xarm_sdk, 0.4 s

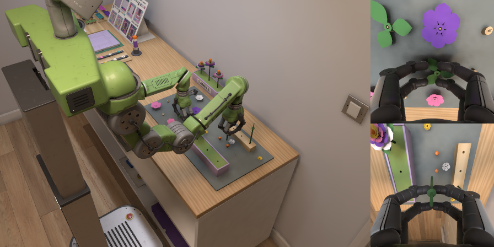R 580 -176 152, 1 1 -100, 100 -2 1, 1, tips 19 -9 130, 18 8 130, -18 6 129, -18 -7 129. L 546 151 16, 0 0 -100, -2 -100 0, 14, tips 18 16 130, 18 -14 130, -18 -15 130, -18 14 131. Base. Camera -178 -898 1180, 42 59 -69, 82 -57 0
right.set_servo_cartesian([579.7, -176.1, 151.5, 179.2, -0.4, 89.0])
right.set_gripper_position(8)
right.move_thumb(18.6, -9.0, 130.3)
right.move_index(18.4, 8.1, 130.0)
right.move_middle(-18.4, 5.8, 129.4)
right.move_ring(-18.4, -6.6, 129.3)
left.set_servo_cartesian([546.0, 151.1, 16.1, 179.9, 0.1, -1.4])
left.set_gripper_position(94)
left.move_thumb(18.4, 15.8, 130.2)
left.move_index(18.4, -14.2, 130.2)
left.move_middle(-18.4, -14.9, 130.5)
left.move_ring(-18.4, 14.0, 130.6)
base.move(0.0, 0.0, 0.0)

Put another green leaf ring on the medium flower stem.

right.set_servo_cartesian([523.3, -211.6, 154.0, 179.9, -0.1, 89.0])
right.set_gripper_position(0)
right.move_thumb(18.6, -6.6, 128.7)
right.move_index(18.4, 3.3, 127.6)
right.move_middle(-18.4, 2.1, 127.5)
right.move_ring(-18.4, -3.9, 128.5)
left.set_servo_cartesian([545.8, 150.6, 16.9, 179.9, 0.0, -1.4])
left.set_gripper_position(0)
left.move_thumb(18.4, 14.5, 129.0)
left.move_index(18.4, -12.1, 129.1)
left.move_middle(-18.4, -11.1, 128.6)
left.move_ring(-18.4, 10.4, 128.9)
base.move(0.1, 0.1, 0.0)
